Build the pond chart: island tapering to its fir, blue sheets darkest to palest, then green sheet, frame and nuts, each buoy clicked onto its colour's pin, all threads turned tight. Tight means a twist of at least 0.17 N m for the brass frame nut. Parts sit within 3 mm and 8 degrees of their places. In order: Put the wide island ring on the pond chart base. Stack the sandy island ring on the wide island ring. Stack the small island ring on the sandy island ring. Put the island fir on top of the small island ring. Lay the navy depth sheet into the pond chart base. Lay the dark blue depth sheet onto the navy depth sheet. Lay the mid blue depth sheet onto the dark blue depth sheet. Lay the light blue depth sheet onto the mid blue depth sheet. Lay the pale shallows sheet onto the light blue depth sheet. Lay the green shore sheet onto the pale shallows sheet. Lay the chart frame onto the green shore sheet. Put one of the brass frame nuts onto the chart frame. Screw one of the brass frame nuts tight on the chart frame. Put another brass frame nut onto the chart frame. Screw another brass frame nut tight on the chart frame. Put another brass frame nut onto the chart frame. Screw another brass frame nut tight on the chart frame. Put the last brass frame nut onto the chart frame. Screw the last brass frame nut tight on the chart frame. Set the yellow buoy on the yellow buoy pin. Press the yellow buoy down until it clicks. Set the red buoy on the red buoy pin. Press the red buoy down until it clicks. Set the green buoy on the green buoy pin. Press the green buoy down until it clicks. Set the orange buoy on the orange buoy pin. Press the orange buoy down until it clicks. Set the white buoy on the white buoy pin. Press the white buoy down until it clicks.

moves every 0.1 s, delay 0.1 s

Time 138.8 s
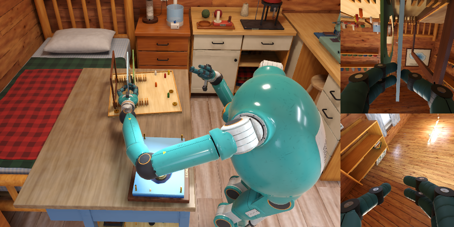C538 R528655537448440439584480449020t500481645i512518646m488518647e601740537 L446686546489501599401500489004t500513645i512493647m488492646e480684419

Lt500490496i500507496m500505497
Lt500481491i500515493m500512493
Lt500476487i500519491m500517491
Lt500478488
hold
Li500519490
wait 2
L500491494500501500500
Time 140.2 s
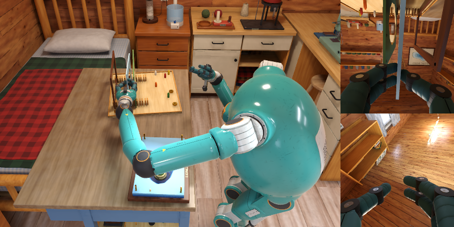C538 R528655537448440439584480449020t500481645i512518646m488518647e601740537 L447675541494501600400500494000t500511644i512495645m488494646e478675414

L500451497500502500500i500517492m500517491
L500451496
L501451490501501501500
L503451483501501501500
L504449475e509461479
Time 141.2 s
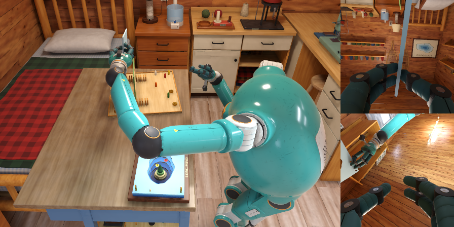C538 R528655537449440439584480449020t500481645i512518646m488518647e601740537 L450621522497500600400499497000t500511644i512495645m488494646e484635398

L506450466
L508453466500501500500
L519462465500505500500
L531472464500509500500i500516492m500518490
L541484465501512500500
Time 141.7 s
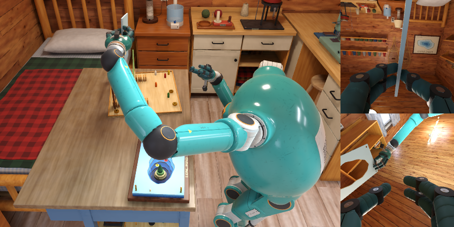C538 R528655537448440439584480449020t500481645i512518646m488518647e601740538 L456596503500501600400500500000t500511644i512495645m488494646e493626388

L548494468501514500500
L550499470500515500500
L549500471500515500500
L545500473501514500500
L539500476501512500500
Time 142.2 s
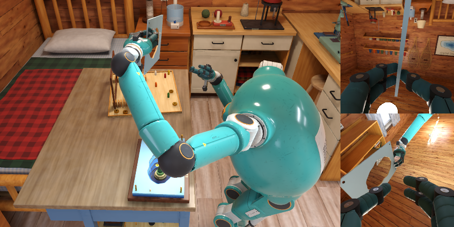C538 R528655537448440439584480449020t500481645i512518646m488518647e601740538 L481592485524501597403500524000t500511644i512495645m488494646e503628375

L529500483500509500500
L518500490500506500500
L508500496
L502500499
L500500500501501499500
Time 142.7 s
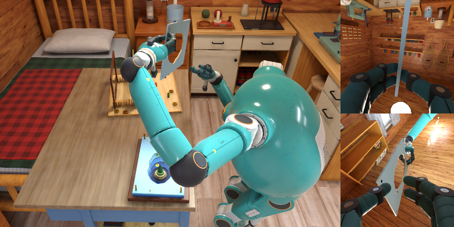C538 R528655537448440439584480449020t500481645i512518646m488518647e601740538 L495592477537501593407500537000t500511644i512495645m488494646e510629369

hold
hold
R494491503501501501500
R487481507503502501500
R481473510504502501500
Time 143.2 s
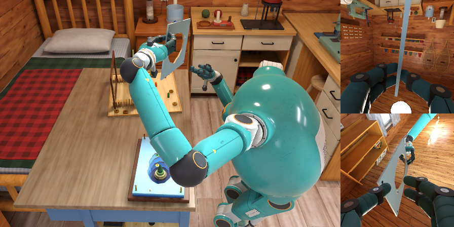C538 R527654537448440439583481448020t500481645i512518646m488518647e599740539 L496592477538500592408500538000t500510644i512495645m488494646e509629369

R479469510504502501500e465486531
R481472505503502501500e468486523
R484479498502502501500
R487484492
R490487490
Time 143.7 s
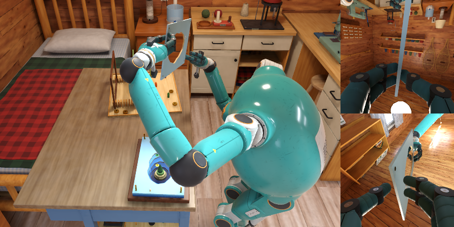C538 R517640540448443436582487444020t500481645i512518646m488518647e583734553 L495592477538500592408500538000t500511644i512495645m488494646e509629369

R494494493
Li500515493m500519489
hold
Rt500504500i500497500m500495499
Ri500496500m500494499
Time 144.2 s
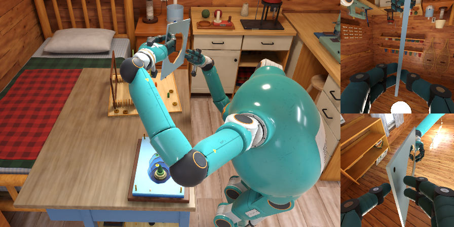C538 R514636537448443437582487444020t500481645i512518646m488518647e579733554 L495592477538500592408500538000t500511644i512495645m488494646e509629369

Rt500504500i500496500
Rt500504500i500496500m500495500
Rt500504500i500496500m500496500
Rt500504500i500496500m500496500
Rt500504500i500496500m500495500
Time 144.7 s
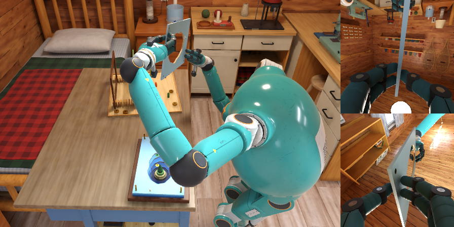C538 R514636537448443437582487444007t500487645i512513646m488511646e579733554 L495592477538500592408500538000t500511644i512495645m488494646e509629369

R500499500t500499500i500496500m500501500
Rt500499500i500495500m500501500
Rt500506498i500497499m500496499
R500500500t500517493i500491496m500488496
Rt500525487i500485492m500482492
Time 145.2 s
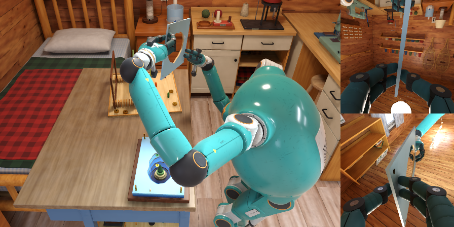C538 R514636537448443437582487444003t500489646i512509647m488509647e579733554 L495592477538500592408500538000t500511644i512495645m488494646e510629369

Rt500524486i500482491m500481491
Rt500524486i500482491m500480490
hold
hold
R499500500m500481491
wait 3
R501506494500499495500 L497509493500497495500
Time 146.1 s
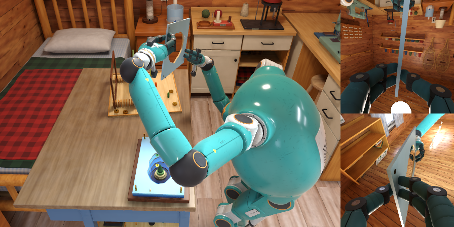C538 R514636537448443436582487444000t500491645i512508646m488508646e579732554 L495592477538500592408500538000t500511644i512495645m488494646e509629369

R502512487500498489500 L493519486499494490500
R503519479499496483500 L489530477499493484500
R503524475499495478500e518505503 L486539471499492479500e539506477
R501527472499494476500 L484545468498491476500e542507478
R500527472499494475500 L485546467498490476500e541505483
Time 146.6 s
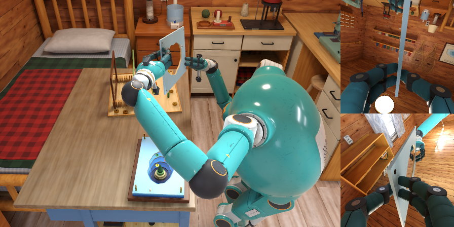C538 R515644529440456434580467449000t500491645i512508646m488507646e585735555 L490605468528495596407522528000t500511644i512495645m488494646e523630360

R499527473499494475500 L486548467497490476500e538501488
R498526474499494476500e507494524 L487548468497491477500e533499492
R496527474499493476500e499497509 L487550467497491476500e527497495
R496530474500493476500e486503472 L488553467497492476500e523496497
R496529474500494477500e486504465 L490552467496492477500e517495499
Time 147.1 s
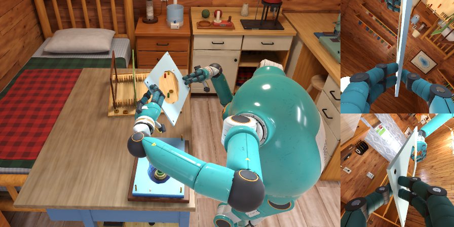C538 R514660514435483426563433460000t500491645i512508646m488507646e589734559 L482631450506491599423563511000t500511644i512495645m488494646e542631354

R495529475500495478500 L491551469496492478500
R494529478500495479500 L493550472496492480500
R493529480500495480500 L493550473496493481500
R492530480500495481500 L494549473496494481500
R492531479500495481500 L495549473495494481500i500514494m500519489e493500501
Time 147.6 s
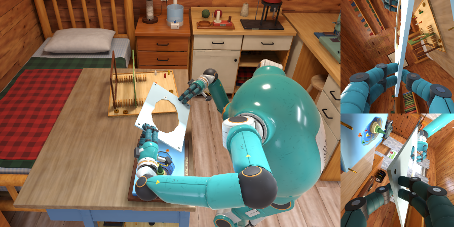C538 R511676501441507420535412467000t500491645i512508646m488507646e584736548 L477660433490498599454589497000t500511644i512495645m488494646e547628354

R491531480500495481500 L496550474495494482500
R491532480500495482500 L496550475495494482500
R490532481500495483500 L497548476495494482500
R490531482500496483500 L498546476496494482500
R492524486500497486500 L499536481496495486500
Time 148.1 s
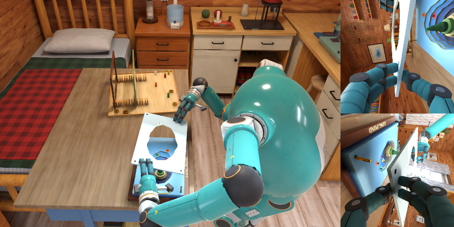C538 R506694489454524414506405470000t500491645i512508646m488507646e582735545 L475687419481511598488598487000t500511645i512495645m488494645e539628356

R494517490500498491500 L499525487496497491500
R497508495500498496500 L499513493497498495500
hold
R500499501501500500500
L501500501499500500500
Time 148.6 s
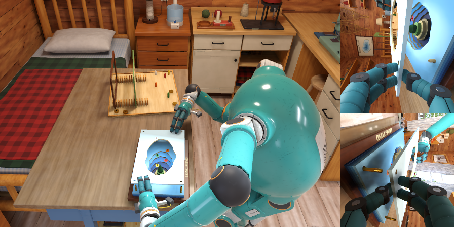C538 R503702484462529412493405471000t500490645i512508646m488506646e580735543 L474699413478519596504598482000t500511645i512494646m488495645e533630357

R500500500m500484492
hold
Li500515493m500517491
R500501500 L499501500
R499502500501501500500 L499504500501501500500
R499503499502501500500 L498506500
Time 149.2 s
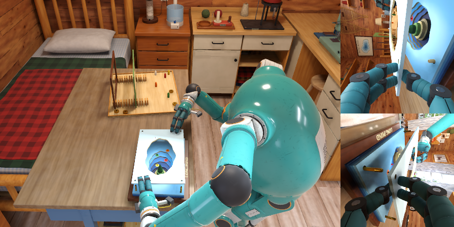C538 R504702485462530413493405471000t500490646i512508646m488506646e580735543 L474699413478519596504598481000t500511645i512495646m488495645e533630357

R499502499 L498506500501500500500
R500502499502500500500 L499505500501500501500
R500503500502500501500 L499505500
R499503500502500501500 L498506500501501500500
R499504500 L499506500
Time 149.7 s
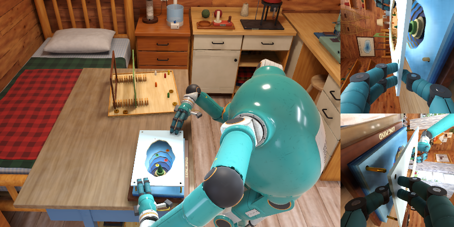C538 R503704484461531414494405469000t500490646i512508646m488506646e581735543 L474702413479517596503599483000t500511645i512495646m488495645e529632357

R500504500 L499506500501500500500
R500505499502501500500 L500505500
R500505500 L500506500
R500505500 L500506500
R500507500 L500506500t500477487i500516492m500516492
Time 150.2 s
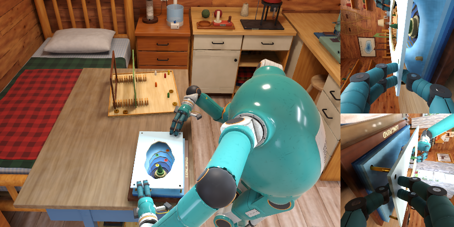C538 R503706484460533415494406467000t500490645i512508646m488506646e582735543 L473705413479515597502599485000t500511645i512494646m488495645e525634358

R500500500500500500500 L500500500
R500499500501500499500 Lt500479488i500518491m500518491
hold
R500500500 L500500500500500500500
hold
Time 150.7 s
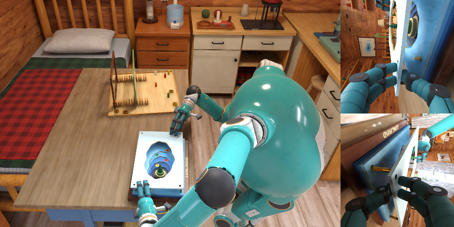C538 R503706484460533415494406467000t500491645i512508646m488507646e582735543 L473705413480515597503599485000t500510644i512494646m488494645e525634358

hold
R500497500 L500495501
R500494499 L500491502
R500492499501499500500 L501492502
R500493499
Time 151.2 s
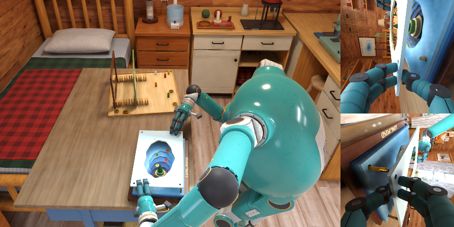C538 R503704484460533414494406467000t500490645i512508646m488506645e581735543 L473703413479515597503599485000t500511644i512494646m488495645e527633358

R500495499
Lt500478487m500516492
L500500501
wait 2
R501502499500500500500 L501501501
R502504498 L502502501499501500500
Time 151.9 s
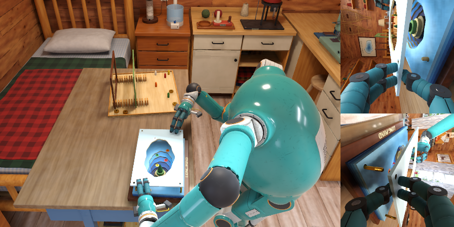C538 R503702484460533414494406466000t500490645i512508646m488506645e579734544 L473703413479515597503599485000t500511644i512494646m488495645e527632358

R503505498500501500500 L502503501
R503505498t500525485i500483492m500485493 L501503501
R503505498500501500500 L501504501500501500500
R502505499 L501504501
R501506499500500500500 L501505501
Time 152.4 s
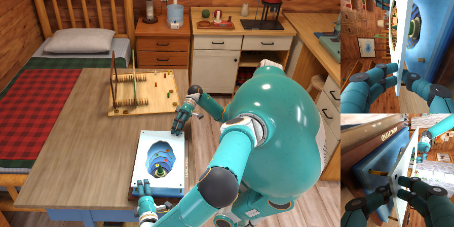C538 R505705484459532415494406467000t500490645i512508646m488506645e583736543 L474704413480516597502599484000t500511644i512494646m488495645e526633358

R500506499 L501506501m500515493
R499506500 L501506501
R499504499 L500504501
hold
hold
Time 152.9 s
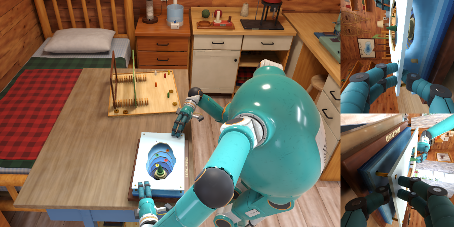C538 R505707484459532414494406468000t500490645i512508646m488506645e585737543 L474707413481516597502599485000t500511644i512494646m488495645e524634358

hold
L500499501t500487494i500510496m500508497
L500498501t500499500i500501500m500501500
Lt500501500i500499500m500499500
L500499501t500502500i500497500m500497500
L500499496t500502499i500497500m500497500
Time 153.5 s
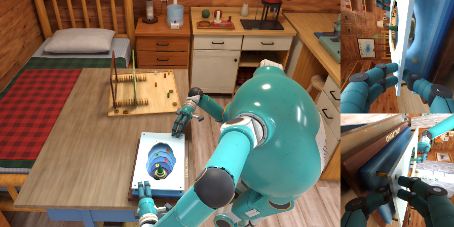C538 R505707484459532415494406468000t500490645i512508646m488506645e585737543 L474706413481516597502599484003t500514645i512493646m488494645e525634358

L499500490t500501499
L499501486
Rt500520489i500487494m500489495 L499500487i500499500m500499500
R500499500t500507497i500495499m500496499 L499496488
R500498500t500499500i500501500m500501500 L499489489500500501500i500499500m500498500
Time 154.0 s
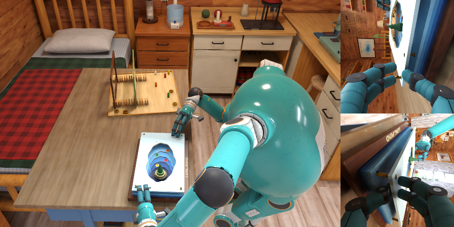C538 R505708484459532415494406468000t500490645i512508645m488507646e585737543 L474706408481516597502599484008t500516645i512491646m488491645e524634358

R500498499t500498500i500502500m500502500 L499477492t500499500i500496500m500497501
R500499500t500497500i500504500m500503500 L498467499500501501500t500499501i500496500m500496501
R500499505t500498499i500504500m500504500 L494466519498502504500t500500501i500496500
R500500511t500498499i500502500m500503500 L490471539497503506500
R500500514 L488474550497504507500m500498501
